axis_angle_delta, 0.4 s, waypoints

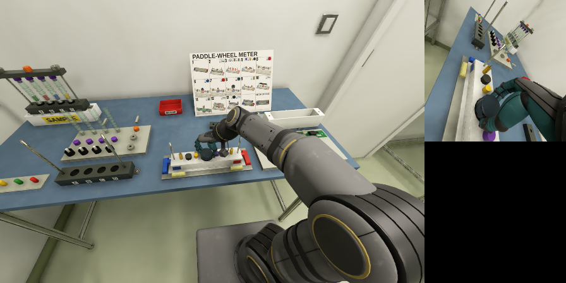R 392 126 68, 0 0 -100, 60 80 0, 44, tips 13 10 104, 20 67 105, 5 66 105. Base. Head -7 47. Camera 18 149 529, 68 -8 -73, -12 -99 0

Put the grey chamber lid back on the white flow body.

position: 0.0 0.0 0.0; rotation: 0.00 0.01 -1.00 36.7; gripper: 2.5; thumb: 0.1 2.1 -0.4; index: -0.1 -1.0 -0.1; middle: 0.0 -0.8 -0.2
base: 0.0 0.0 0.0
